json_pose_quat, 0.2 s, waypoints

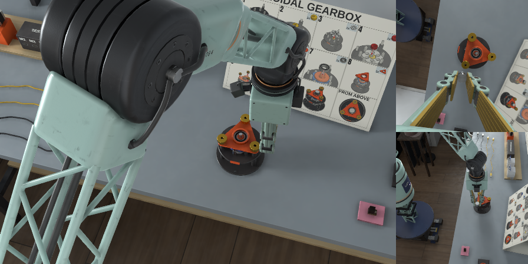R 767 -257 155, 0 -1 -100, 100 9 0, 24. Camera 158 -328 1204, 48 19 -86, 29 -96 -6
{"arm": {"position": [0.767, -0.257, 0.155], "rotation": [0.005, 0.675, 0.738, -0.005], "gripper": 0.024}}

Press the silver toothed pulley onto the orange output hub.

{"arm": {"position": [0.784, -0.211, 0.163], "rotation": [0.001, 0.675, 0.738, -0.001], "gripper": 0.012}}
